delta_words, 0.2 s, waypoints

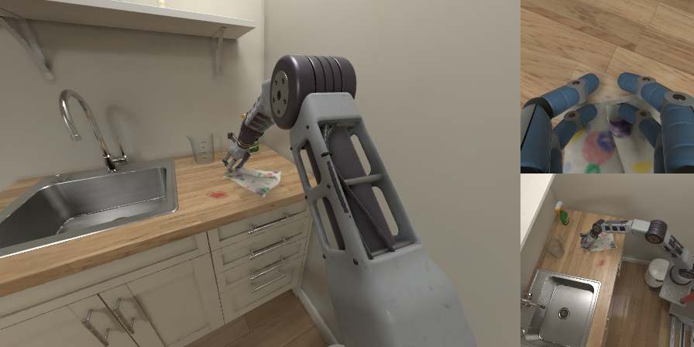R -134 352 741, -42 83 35, 64 0 77, 18, tips 18 -15 147, 18 19 147, -18 20 146, -18 -19 146. Base. Head -14 28. Camera 1294, 0 47 88, 100 0 0

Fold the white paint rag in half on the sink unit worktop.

R right 0 close 9t500506500i500495500m500496500r500504500 B500500500 E500500
